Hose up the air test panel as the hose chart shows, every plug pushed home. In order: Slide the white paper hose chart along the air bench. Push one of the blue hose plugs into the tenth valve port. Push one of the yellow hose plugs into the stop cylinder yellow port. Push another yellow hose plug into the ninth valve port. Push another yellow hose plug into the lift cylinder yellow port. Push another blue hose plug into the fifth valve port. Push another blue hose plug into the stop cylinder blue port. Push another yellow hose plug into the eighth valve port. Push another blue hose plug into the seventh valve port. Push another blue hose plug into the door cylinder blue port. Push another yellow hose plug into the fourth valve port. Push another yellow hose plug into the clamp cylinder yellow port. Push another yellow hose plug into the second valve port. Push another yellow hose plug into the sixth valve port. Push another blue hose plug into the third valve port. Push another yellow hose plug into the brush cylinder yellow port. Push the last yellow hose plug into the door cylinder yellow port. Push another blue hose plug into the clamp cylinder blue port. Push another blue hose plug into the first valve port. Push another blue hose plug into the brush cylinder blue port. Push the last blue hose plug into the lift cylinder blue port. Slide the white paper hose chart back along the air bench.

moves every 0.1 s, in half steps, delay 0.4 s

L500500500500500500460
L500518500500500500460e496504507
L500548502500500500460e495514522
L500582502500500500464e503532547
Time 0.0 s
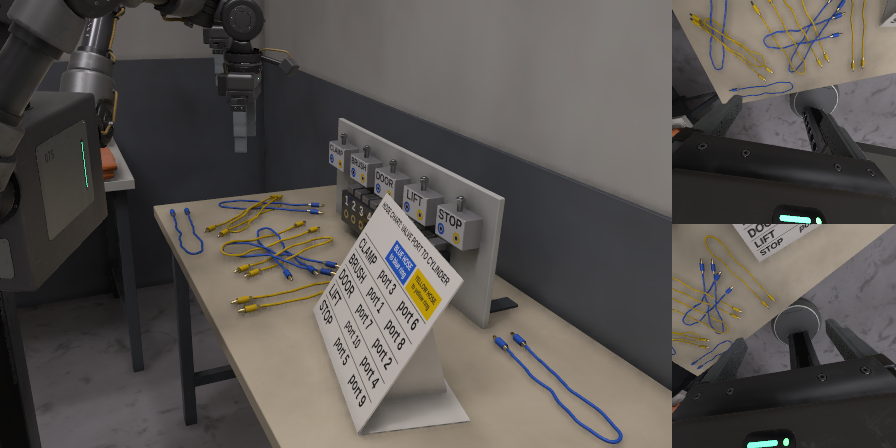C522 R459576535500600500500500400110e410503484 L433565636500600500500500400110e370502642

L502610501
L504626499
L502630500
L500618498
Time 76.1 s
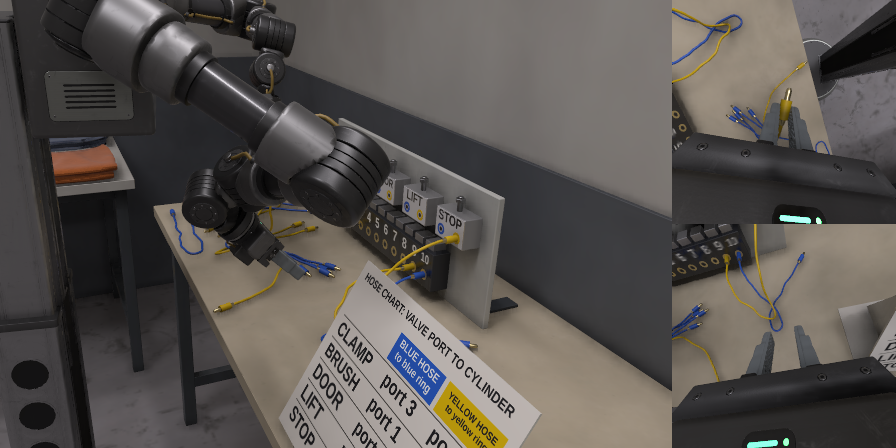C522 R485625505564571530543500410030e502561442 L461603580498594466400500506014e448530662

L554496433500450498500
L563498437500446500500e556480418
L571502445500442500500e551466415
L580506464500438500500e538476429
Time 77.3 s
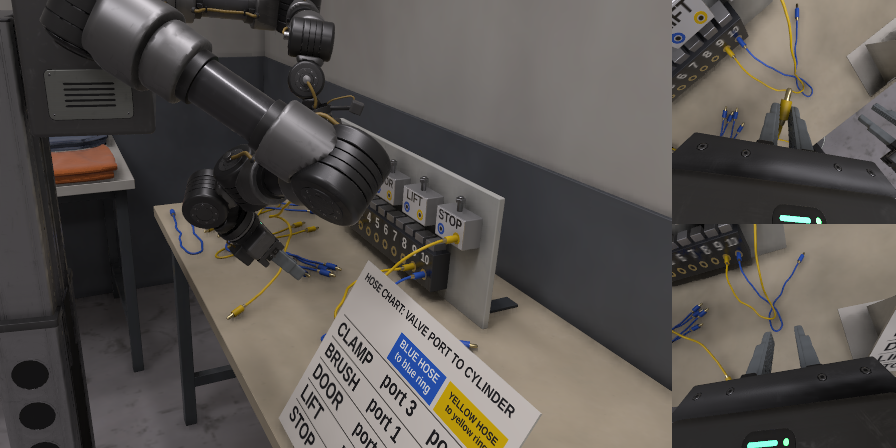C522 R485625505564571530543500410030e502561443 L504603554531594486462499408014e477522622

L578562551500442500500
L562562540500454500500
L544554528501468498500
L530544519501482498500
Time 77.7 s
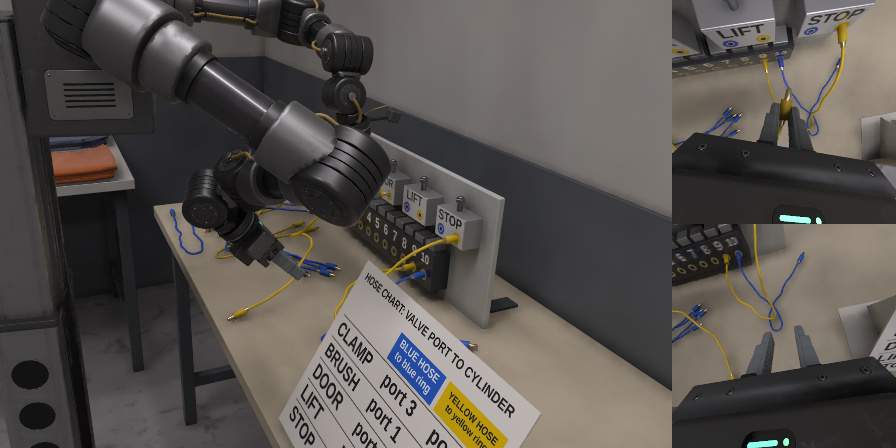C522 R485626505564571530543500410030e502561442 L525610565534594503510500400014e479526617

L517532510500492500500
L508518506
hold
hold
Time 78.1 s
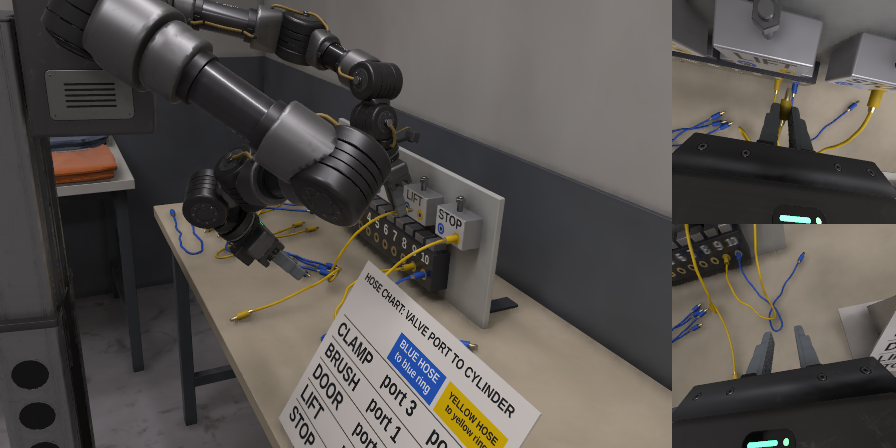C522 R485626505564571530543500410030e502561442 L537623572531594514540500408014e480535608

hold
hold
hold
hold
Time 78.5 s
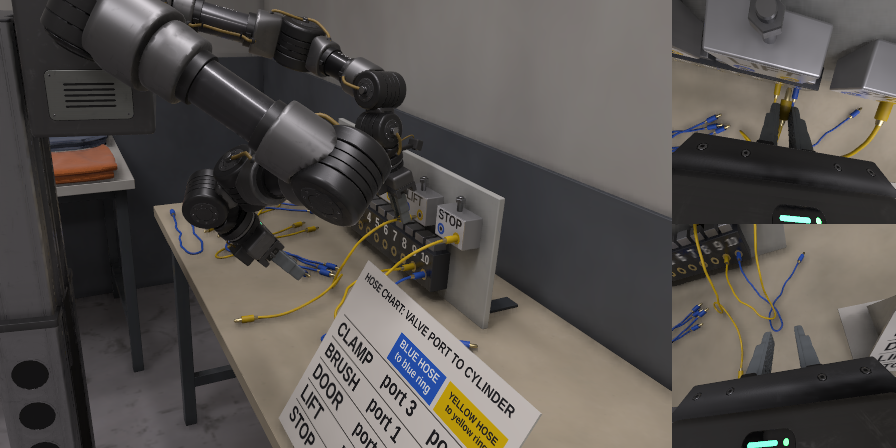C522 R485625505564571530543500410030e502561442 L539626573531594514542500409014e479538605

hold
L501498504
L501498506
L506498507
L508498506
L510500506
L510500506
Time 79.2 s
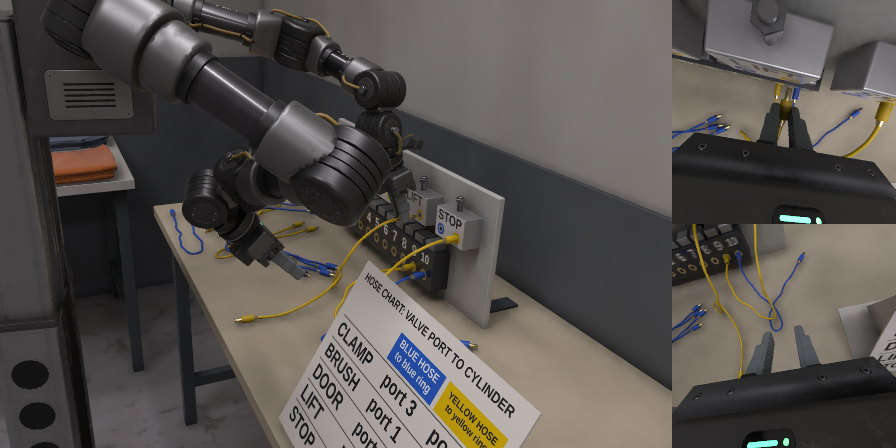C522 R485625505564571530543500410030e502561442 L539626574531594514542500409014e479538605

L509500504
L509498504
L508498508
L511498510
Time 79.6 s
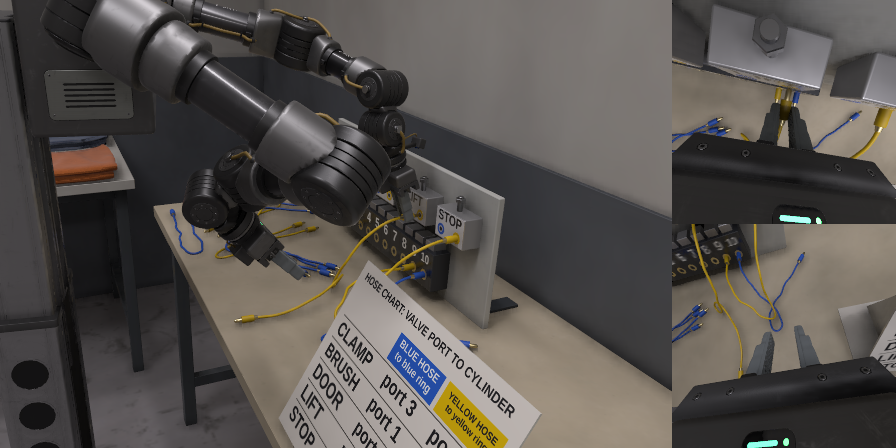C522 R485625505564571530543500410030e502561442 L541626575531594514542500409014e479538605

L513498509
L513498509
L513498509
L515498511501498498500
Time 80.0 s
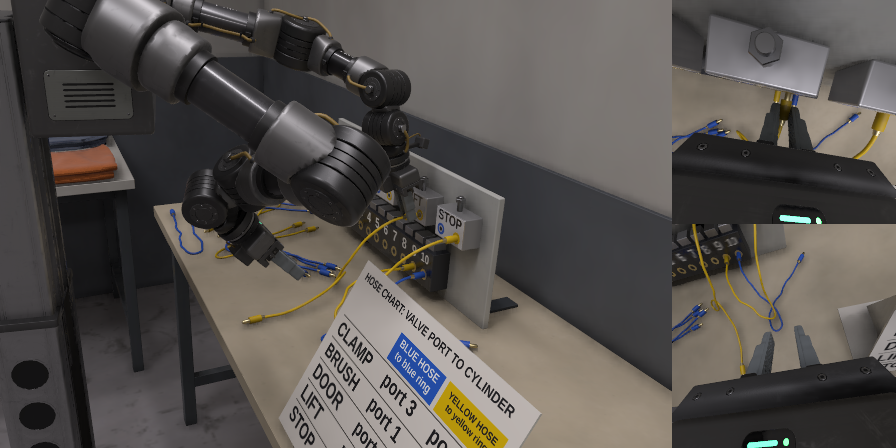C522 R485625505564571530543500410030e502561442 L543626576531594514542500409014e480538604

L519500512
L517500512
hold
hold
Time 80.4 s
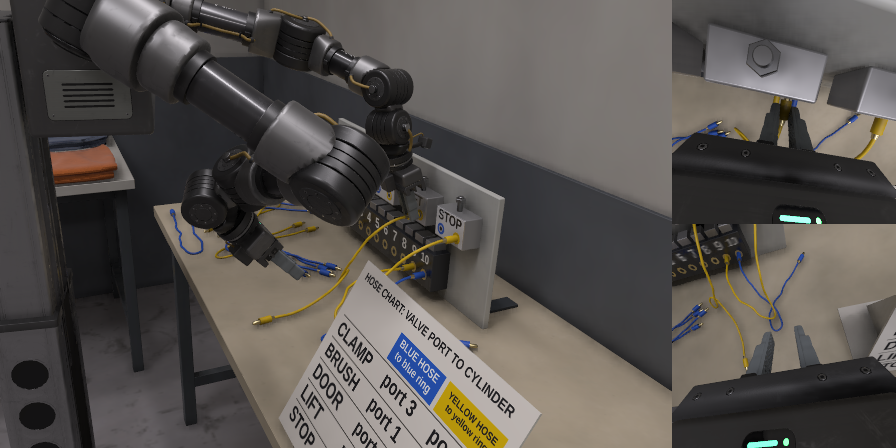C522 R484625505564571530543500410030e502561442 L544626576530595513542500409014e480537603

hold
L506500507
L499500504
hold
